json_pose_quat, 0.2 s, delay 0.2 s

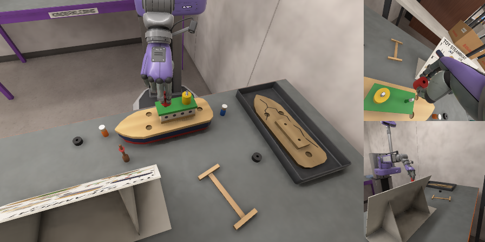R 715 -55 203, 3 -2 -100, 99 -16 3, 22, tips 15 28 122, 24 66 123, 5 66 123, -8 29 65, -17 31 57. Base. Camera 1102 -80 574, -61 11 -79, 17 99 1
{"arm": {"position": [0.715, -0.055, 0.203], "rotation": [0.015, 0.763, 0.646, 0.006], "gripper": 0.022, "thumb": [0.015, 0.028, 0.122], "index": [0.024, 0.066, 0.123], "middle": [0.005, 0.066, 0.123], "ring": [-0.008, 0.029, 0.065], "little": [-0.017, 0.031, 0.057]}, "base": [0.000, 0.000, 0.000]}

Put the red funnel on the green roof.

{"arm": {"position": [0.677, -0.056, 0.211], "rotation": [0.017, 0.657, 0.753, 0.013], "gripper": 0.008, "thumb": [0.016, 0.044, 0.117], "index": [0.022, 0.058, 0.121], "middle": [0.005, 0.057, 0.120], "ring": [-0.008, 0.028, 0.065]}}
